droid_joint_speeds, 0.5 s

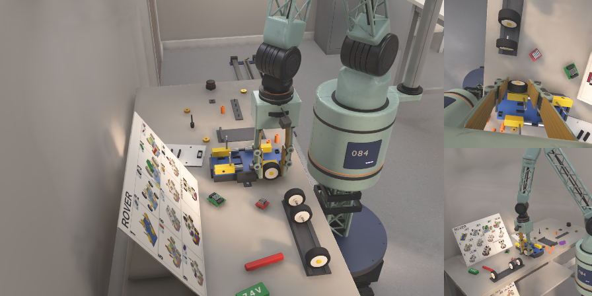R joints 51 26 140 0 14 -51, 329 -376 63, 0 0 -100, 1 -100 0, 56. Torso joints 104. Base. Camera 1237 -593 798, -81 6 -58, 10 99 -3

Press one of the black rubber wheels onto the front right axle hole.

[0.04, -0.01, 0.03, 0.00, -0.02, -0.05, 0.75, 0.000, 0.001, 0.000, 0.002]
